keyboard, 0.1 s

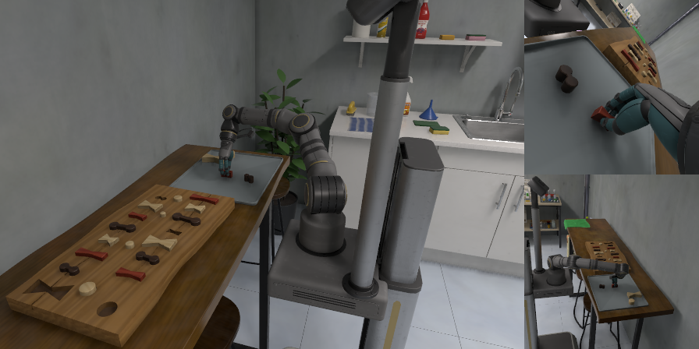R -128 551 1170, 0 100 0, -31 0 -95, 6, tips 12 30 104, 20 48 105, 5 49 105. Base. Camera 580, 0 43 90, 100 -1 0

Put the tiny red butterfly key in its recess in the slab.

> a2 r16 s7 x6
